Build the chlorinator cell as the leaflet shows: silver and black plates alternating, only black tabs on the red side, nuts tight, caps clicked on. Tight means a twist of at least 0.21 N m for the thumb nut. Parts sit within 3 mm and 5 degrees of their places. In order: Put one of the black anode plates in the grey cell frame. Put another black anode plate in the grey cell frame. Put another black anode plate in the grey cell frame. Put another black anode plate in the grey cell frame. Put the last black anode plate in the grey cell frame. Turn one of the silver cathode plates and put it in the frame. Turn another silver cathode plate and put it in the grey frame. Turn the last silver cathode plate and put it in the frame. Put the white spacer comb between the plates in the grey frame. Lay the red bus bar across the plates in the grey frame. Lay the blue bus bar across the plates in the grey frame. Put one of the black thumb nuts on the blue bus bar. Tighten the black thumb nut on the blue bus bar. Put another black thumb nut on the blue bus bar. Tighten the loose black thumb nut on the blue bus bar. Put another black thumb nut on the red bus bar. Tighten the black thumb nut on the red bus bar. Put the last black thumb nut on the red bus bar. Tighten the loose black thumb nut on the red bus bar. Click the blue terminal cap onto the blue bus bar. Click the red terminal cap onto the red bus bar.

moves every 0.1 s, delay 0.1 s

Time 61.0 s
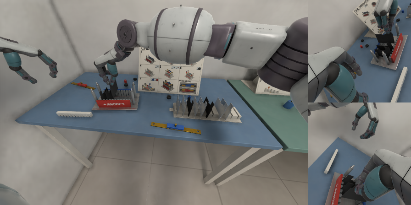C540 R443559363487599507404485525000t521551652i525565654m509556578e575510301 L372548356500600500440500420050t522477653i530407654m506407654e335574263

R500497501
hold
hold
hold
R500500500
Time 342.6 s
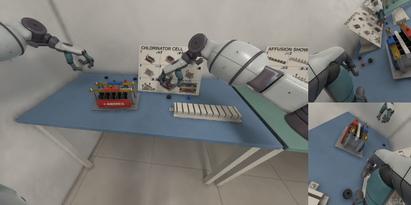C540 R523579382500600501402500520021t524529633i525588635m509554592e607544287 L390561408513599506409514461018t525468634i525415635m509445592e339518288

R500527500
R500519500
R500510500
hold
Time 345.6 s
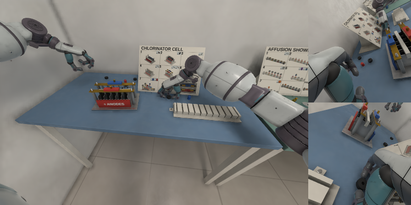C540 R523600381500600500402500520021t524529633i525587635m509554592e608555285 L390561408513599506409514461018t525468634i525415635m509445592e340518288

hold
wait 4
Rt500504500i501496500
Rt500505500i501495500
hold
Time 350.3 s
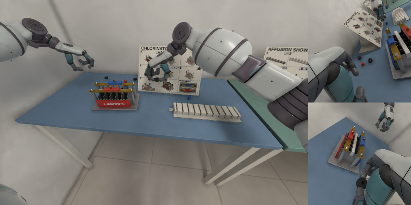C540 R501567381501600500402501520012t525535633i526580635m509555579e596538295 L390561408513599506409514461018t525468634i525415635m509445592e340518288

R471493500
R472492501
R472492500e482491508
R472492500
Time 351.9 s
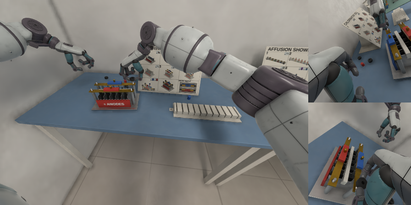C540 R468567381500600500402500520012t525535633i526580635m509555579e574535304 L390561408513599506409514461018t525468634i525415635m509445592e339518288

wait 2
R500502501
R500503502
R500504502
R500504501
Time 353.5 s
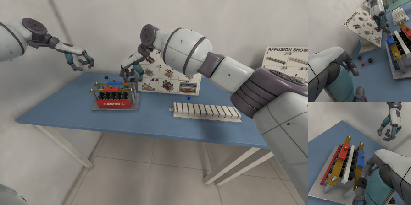C540 R468569382500600500402500520012t525535633i526580635m509555579e573536304 L390561408513599506409514461018t525468634i525415635m509445592e340518288

hold
R501503500
hold
R500502500
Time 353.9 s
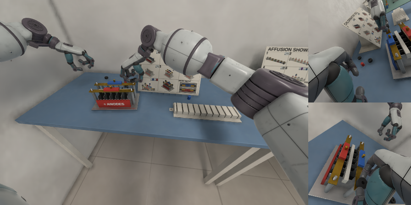C540 R468570382500600500402500520012t524535633i526580635m509555579e574536304 L390561408513599506409514461018t525468634i525415635m509445592e339518288

R500502500
hold
R501502500
R500502500
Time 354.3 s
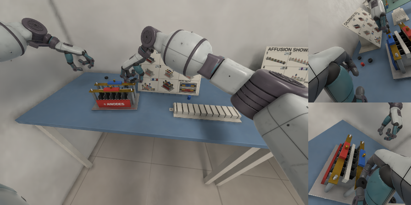C540 R468571382500600500402500520012t524535633i526580635m509555579e574537304 L390561408513599506409514461018t525468634i525415635m509445592e339518288

R500502500
R500502501
R500503501
R500500500
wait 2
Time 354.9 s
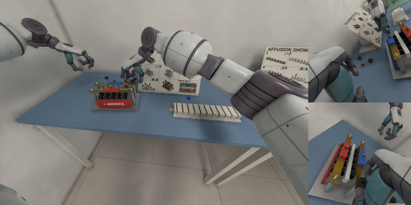C540 R468571382500600500402500520012t525535633i526580635m509555579e574537304 L390561408513599506409514461018t525468634i525415635m509445592e339518288

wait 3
Rt500505499i501495499
Rt500502499i500500499m500500502
Rt500498500i500505500m500500503
Rt498497500i502505500m500500504
Rt493498500i508502500m500500503
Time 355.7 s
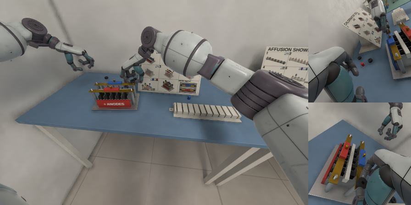C540 R468571382500600500402500520013t525535633i526581635m509555581e574537304 L390561408513599506409514461018t525468634i525415635m509445592e339518288

Rt487501500i513497500m500500503
Rt485504500i514494500
Rt490506500i509493500m500500502
Rt497507499i502493499
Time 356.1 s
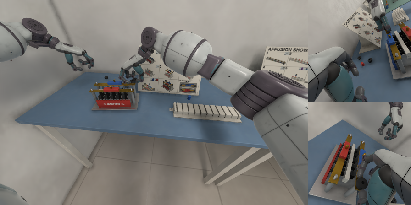C540 R468571382500600500402500520013t512534633i539581635m509555585e574537304 L390561408513599506409514461018t525468634i525415635m509445592e340518288

Rt503508499i497493498m500500502
Rt505507499i495493498
Rt505505500
Rt505503499i496497499
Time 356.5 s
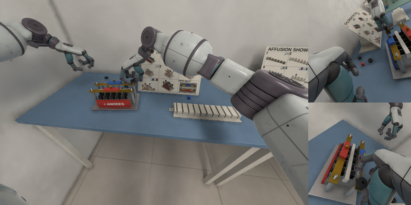C540 R468571382500600500402500520003t510541633i540574634m509555587e574537304 L390561408513599506409514461018t525468634i525415635m509445592e339518288

Rt506502499i495497499
Rt508502498i494498498
Rt509502498i494498498m500500501
Rt510503498i494498498
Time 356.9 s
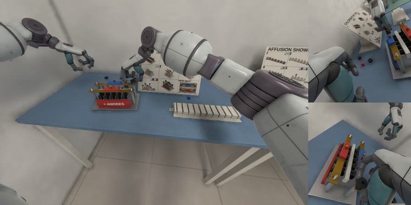C540 R468571382500600500402500520006t512539633i537576635m509555587e574537304 L390561408513599506409514461018t525468634i525415635m509445592e339518288

Rt510503498i494497498
Rt509503498i494496498
Rt508504498
Rt504499499i498501499
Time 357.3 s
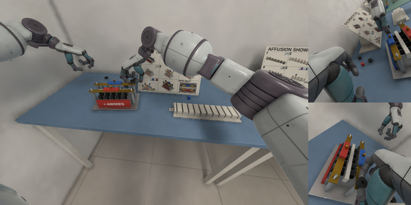C540 R468571382500600500402500520011t521536633i529580635m509555588e574537304 L390561408513599506409514461018t525468634i525415635m509445592e339518288

Rt502498499i499504499
Rt500497499i500504500
Rt496498499i505502500
Rt490501500i511498500
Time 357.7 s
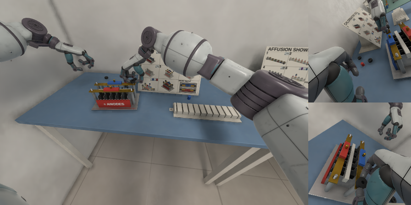C540 R468571382500600500402500520015t524534633i526584635m509555588e574537304 L390561408513599506409514461018t525468634i525415635m509445592e339518288

Rt485504500i514495500
Rt486505500i511494500
Rt493506500i505494500
Rt501507500i499493499
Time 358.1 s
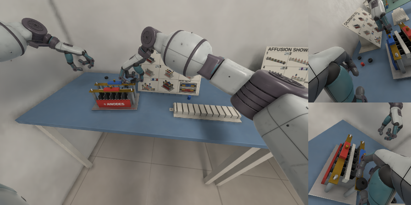C540 R468571381500600500402500520011t510536633i541580635m509555588e574537304 L390561408513599506409514461018t525468634i525415635m509445592e339518288

Rt506508499i496492498
Rt506505499i496494498
Ri496496499
Rt506503499i495497499
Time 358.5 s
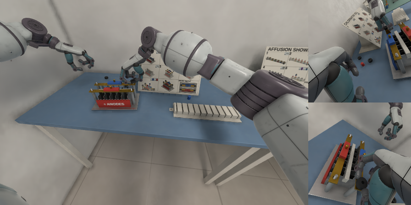C540 R468571382500600500402500520004t510541633i540574635m509555588e574537304 L390561408513599506409514461018t525468634i525415635m509445592e339518288

Rt507502498i494497498
Rt509502498i494498498
Rt510503498i494498498
Rt510503498i494497498
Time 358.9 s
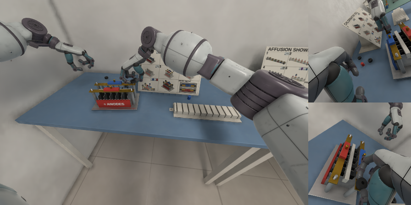C540 R468571382500600500402500520008t513538633i535577635m509555588e574537304 L390561408513599506409514461018t525468634i525415635m509445592e340518288

Rt509504498i494496498
Rt507504498i495495498
Rt504499499i497500499
Rt503498499i499503499
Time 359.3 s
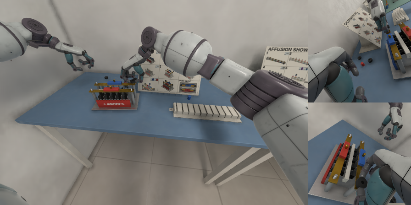C540 R468571382500600500402500520011t522536633i527580635m509555588e574537304 L390561408513599506409514461018t525468634i525415635m509445592e339518288

Rt502497499i500504499
Rt498498500i503503500
R500500500t491500500i508500500
Rt486502500i513496500
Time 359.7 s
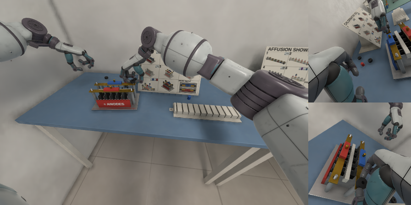C540 R468571381500600500402500520016t524533633i527584635m509555588e574537304 L390561408513599506409514461018t525468634i525415635m509445592e339518288

Rt485505500i513494500
Rt491505500i508494500
Rt498507499i501494499
Rt504508499i497493499
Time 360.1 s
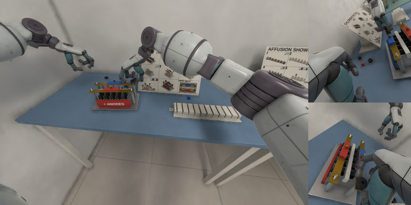C540 R468571382500600500402500520009t508537633i542578635m509555588e574537304 L390561408513599506409514461018t525468634i525415635m509445592e339518288

Rt505507499i495493499
Rt505504500
Rt505503499i496497498
Rt507502499i496497498
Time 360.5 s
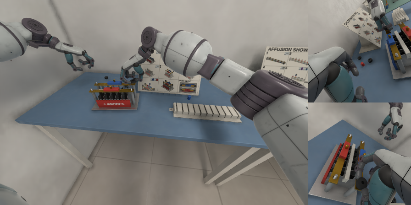C540 R468571382500600500402500520003t510541633i539574635m509555588e574537304 L390561408513599506409514461018t525468634i525415635m509445592e339518288

Rt508501498i494498497
Rt509502498i493498498
Rt510502498i493498498
Rt509503498i494497498
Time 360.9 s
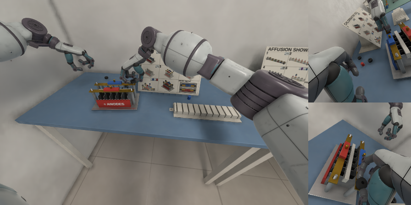C540 R468571382500600500402500520008t515538633i534577635m509555588e574537304 L390561408513599506409514461018t525468634i525415635m509445592e340518288

Rt508503498i495496498
Rt507504498
Rt503498500i498501500
Rt502497500i500504500
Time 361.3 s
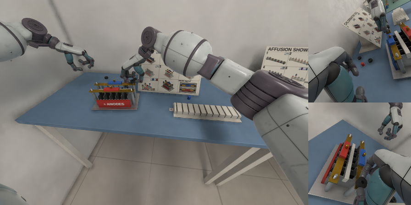C540 R468571382500600500402500520011t523536633i526580635m509555588e574537304 L390561408513599506409514461018t525468634i525415635m509445592e339518288

Rt500497500i502504500
Rt494499500i506502500
Rt488501500i511498500
Rt485504500i514495500
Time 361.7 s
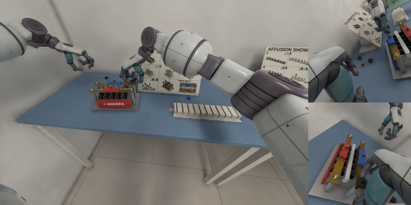C540 R468571382500600500402500520016t523533633i528584635m509555588e574537304 L390561408513599506409514461018t525468634i525415635m509445592e339518288

Rt488505499i510493499
Rt495506499i504493499
Rt502507499i498493499
Rt505508499i495493499
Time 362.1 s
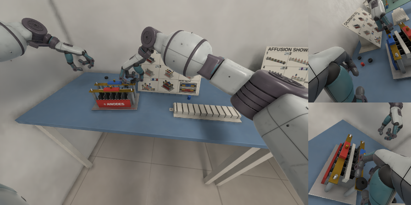C540 R468571382500600500402500520008t508538633i542577634m509555588e574537304 L390561408513599506409514461018t525468634i525415635m509445592e339518288

Rt506505500
hold
Rt506502499i496497498
Rt508502498i495498497
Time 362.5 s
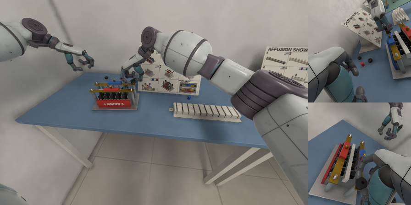C540 R468571382500600500402500520003t510541633i539575635m509555588e574537304 L390561408513599506409514461018t525468634i525415635m509445592e339518288

Rt509501498i493498498
Rt510502498i493498498
Rt510503498i493497498
Rt509503498i494496498
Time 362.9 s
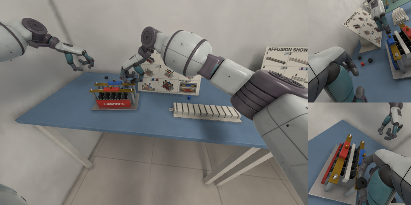C540 R468571382500600500402500520009t516538633i533578635m509555588e574537304 L390561408513599506409514461018t525468634i525415635m509445592e339518288

Rt508504498
Rt504499499i498500499
Rt502498499i499503499
Rt501497499i500504499
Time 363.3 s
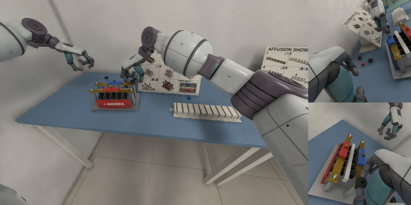C540 R468571382500600500402500520012t524535633i526581635m509555588e574537304 L390561408513599506409514461018t525468634i525415635m509445592e340518288

R499500499t497498500i504502500
Rt491500500i510499500
Rt486503500i514495500
Rt486505500i512494500
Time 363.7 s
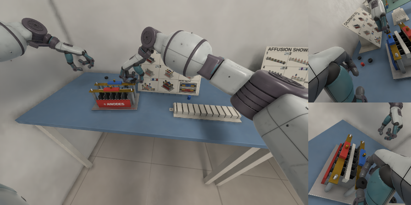C540 R468571382500600500402500520016t521533633i531584635m509555588e574537304 L390561408513599506409514461018t525468634i525415635m509445592e339518288

Rt492506500i506494500
Rt499507499i500493499
Rt504508499i496492499
Rt506506499
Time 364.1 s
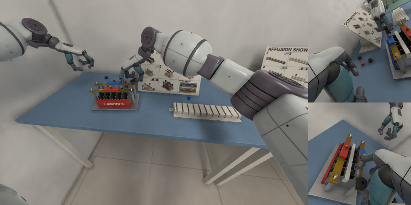C540 R468571382500600500402500520006t508539633i542576635m509555588e574537304 L390561408513599506409514461018t525468634i525415635m509445592e339518288

Ri496496499
Rt506503499i496497498
Rt507502499i495497498
Rt508502498i494498498
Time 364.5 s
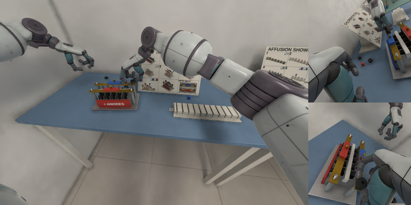C540 R468571382500600500402500520004t510540633i539575635m509555588e574537304 L390561408513599506409514461018t525468634i525415635m509445592e339518288

Rt509502498i493498498
Rt510503498i493498498
Rt510504498i494497498
Rt508504498i495496498
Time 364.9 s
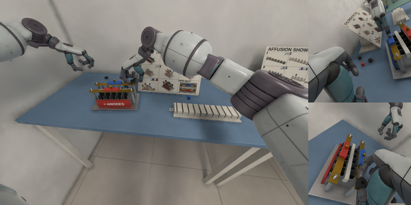C540 R468571382500600500402500520009t518537633i532579636m509555588e574537304 L390561408513599506409514461018t525468634i525415635m509445592e339518288

Rt504499499i496500499
Rt502498499i498502499
Rt502497499i500504499
Rt499498500i502503500
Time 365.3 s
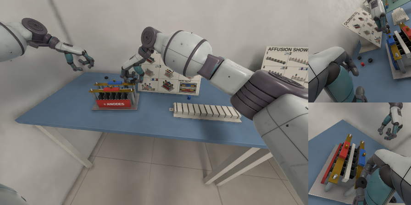C540 R468571382500600500402500520013t524535633i526581635m509555588e574537304 L390561408513599506409514461018t525468634i525415635m509445592e339518288

Rt493499500i507501500
Rt487502500i513497500
Rt485504500i514494500
Rt489505500i509494500
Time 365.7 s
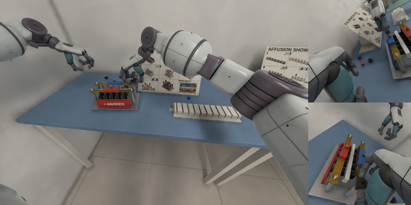C540 R468571382500600500402500520015t517533633i533583635m509555588e574537304 L390561408513599506409514461018t525468634i525415635m509445592e340518288

Rt497506500i503494500
Rt503508499i497493499
Rt505508498i495493498
Rt505505499
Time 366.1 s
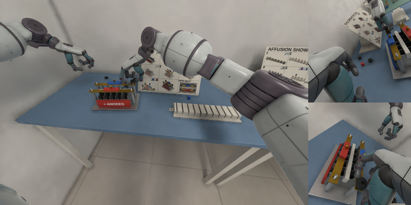C540 R468571382500600500402500520005t509540633i541575635m509555588e574537304 L390561408513599506409514461018t525468634i525415635m509445592e339518288

Rt505503499
Rt507502499i496497498
Rt508502498i494498498
Rt509502498i493499498
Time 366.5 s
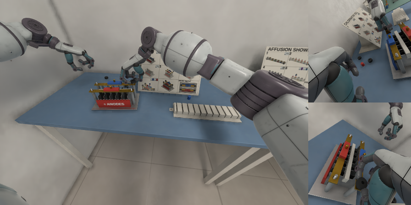C540 R468571382500600500402500520004t511540633i539574635m509555588e574537304 L390561408513599506409514461018t525468634i525415635m509445592e339518288

Rt509502498i493498498
Rt510503498i494497498
Rt509503498i495496498
Rt507504498i496495498
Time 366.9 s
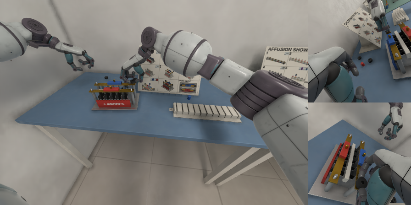C540 R468571382500600500402500520010t519537633i530579635m509555588e574537304 L390561408513599506409514461018t525468634i525415635m509445592e339518288

Rt503498500i497501500
Rt502497499i499504500
Rt501497499i501504500
Rt496499499i505502499
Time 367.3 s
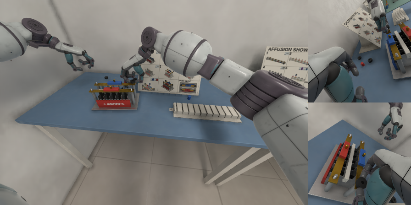C540 R468571382500600500402500520014t524534633i526581635m509555588e574537304 L390561408513599506409514461018t525468634i525415635m509445592e339518288

Rt489501500i511499500
Rt485504500i514495500
Rt487505500i512494500
Rt493506500i505494500
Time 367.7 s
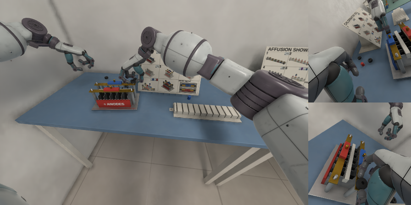C540 R468571382500600500402500520014t515534633i537582635m509555588e574537304 L390561408513599506409514461018t525468634i525415635m509445592e339518288

Rt501507500i499493499
Rt504508499i495492498
Rt506505499
Ri496496499
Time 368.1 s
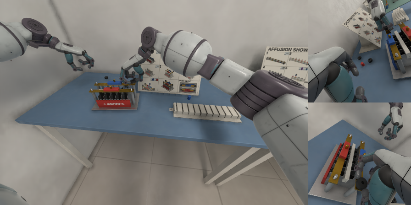C540 R468571382500600500402500520004t509541633i541574635m509555588e574537304 L390561408513599506409514461018t525468634i525415635m509445592e339518288

Rt506503499i496497499
Rt507502498i495498498
R500501500t509502498i494498498
Rt510502498i493498498
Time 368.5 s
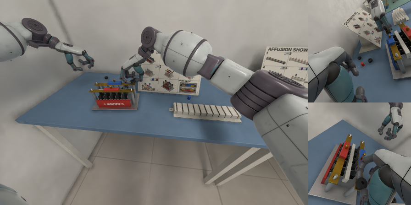C540 R468571382500600500402500520006t511539633i538575635m509555588e574537304 L390561408513599506409514461018t525468634i525415635m509445592e339518288

Rt510503498i493497498
Rt510503498i494496498
Rt508504498i495495498
Rt505499499i497500499
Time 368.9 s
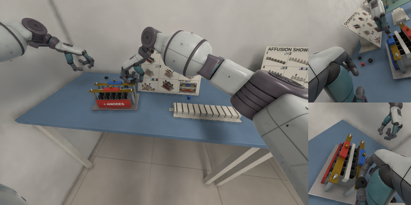C540 R468571382500600500402500520011t520537633i529580635m509555588e574537304 L390561408513599506409514461018t525468634i525415635m509445592e339518288

Rt503498499i499502499
Rt501497499i500504499
Rt498498500i503503500
Rt492500500i509500500
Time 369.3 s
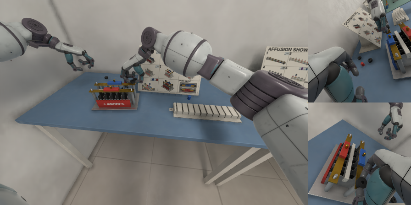C540 R468571382500600500402500520015t524534633i526583635m509555588e574538304 L390561408513599506409514461018t525468634i525415635m509445592e339518288

Rt486502500i513496500
Rt485505500i513494500
Rt491505500i508494500
Rt498507499i501493499
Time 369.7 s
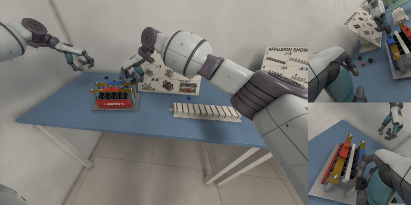C540 R468571382500600500402500520013t511535633i539580635m509555588e574538304 L390561408513599506409514461018t525468634i525415635m509445592e340518288

Rt504508499i497492499
Rt505508499i495493499
Rt505504500i496496499
Rt506503499i496497498
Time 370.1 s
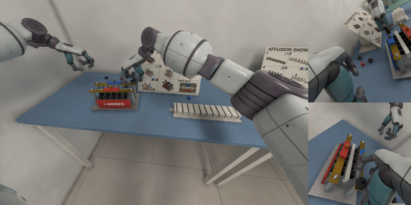C540 R468571382500600500402500520003t509541633i540574635m509555588e574538304 L390561408513599506409514461018t525468634i525415635m509445592e339518288

Rt507502499i495497498
Rt508502498i494498498
Rt509502498i494498498
Rt510503498i494498498
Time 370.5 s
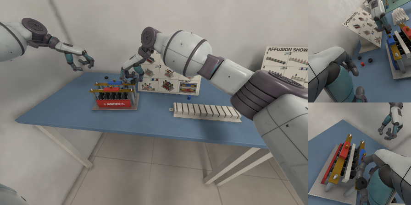C540 R468571382500600500402500520007t513539633i536576635m509555588e574537304 L390561408513599506409514461018t525468634i525415635m509445592e340518288

Rt509503498i494497498
Rt508504498i494496498
Rt507504498
Rt503498499i498502499
